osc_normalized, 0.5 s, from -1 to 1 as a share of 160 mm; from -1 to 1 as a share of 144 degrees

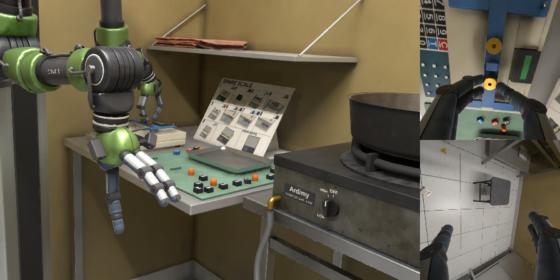R 335 -398 148, 48 -34 -81, 66 -47 59, 126, tips 0 -75 146, 12 74 147, -12 74 147. L 107 682 115, -1 -2 -100, 69 72 -2, 19, tips 0 19 145, 12 -17 146, -12 -17 147. Base. Camera 498 -1076 423, -8 97 -21, 99 9 5

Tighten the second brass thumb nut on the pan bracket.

[0.002, -0.001, -0.001, 0.000, 0.000, 0.000, -1.00, 0.000, 0.000, 0.000, 0.000, 0.000, 0.000, 0.000, 0.000, 0.000, 0.004, -0.003, -0.042, 0.000, -0.001, -0.006, 0.83, 0.000, -0.038, -0.006, 0.000, 0.029, -0.007, 0.000, 0.034, -0.008, 0.000, 0.000, 0.000]
